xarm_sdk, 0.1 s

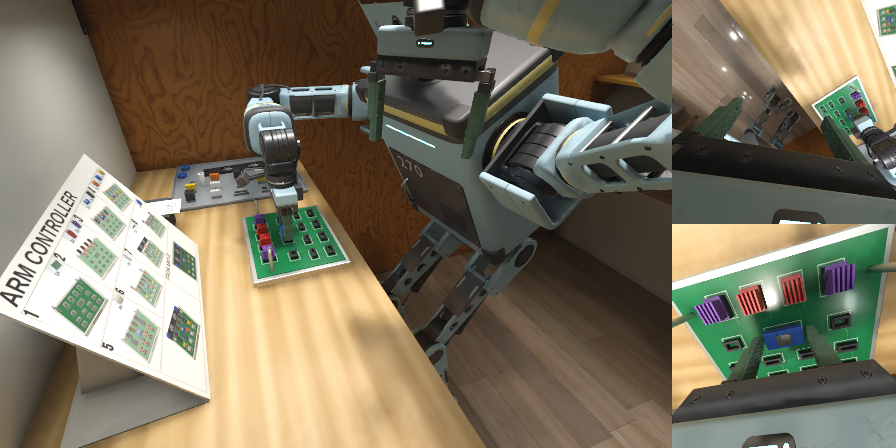R 438 -100 849, 1 0 -100, -15 -99 0, 61. L 354 241 1160, 0 0 -100, 52 -86 0, 110. Base. Camera 630 556 1293, -38 -75 -54, -89 45 0
right.set_servo_cartesian([438.0, -100.4, 848.7, 179.8, -0.4, -8.5])
right.set_gripper_position(470)
left.set_servo_cartesian([354.3, 241.3, 1159.9, -180.0, 0.1, 31.2])
left.set_gripper_position(850)
base.move(0.0, 0.0, 0.0)

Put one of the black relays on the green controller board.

right.set_servo_cartesian([438.6, -101.8, 874.2, 179.7, 0.1, -9.5])
left.set_servo_cartesian([354.5, 241.2, 1159.7, -180.0, 0.1, 31.2])
